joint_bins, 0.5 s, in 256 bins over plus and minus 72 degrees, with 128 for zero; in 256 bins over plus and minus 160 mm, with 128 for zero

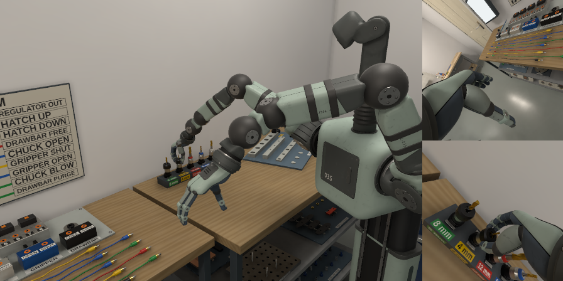R joints 136 39 -39 81 4 -8 14, 407 -690 947, 0 1 -100, 39 -92 -1, 27, tips 12 19 104, 20 59 105, 5 59 105, -8 34 49. L joints 153 1 31 91 32 -25 0, 570 72 1155, 0 0 -100, -100 0 0, 81, tips 13 10 103, 18 -89 104, 3 -89 105, -11 -90 102. Torso joints 742. Base. Camera 799 722 1579, -34 -87 -35, -93 37 -3

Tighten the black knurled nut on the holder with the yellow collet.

87 121 149 75 181 59 190 43 128 121 130 128 131 129 128 131 129 128 128 128 128 128 128 128 128 128 128 255 128 128 128 128 128 128 128 128 128 128 128 128 128 128 128 128
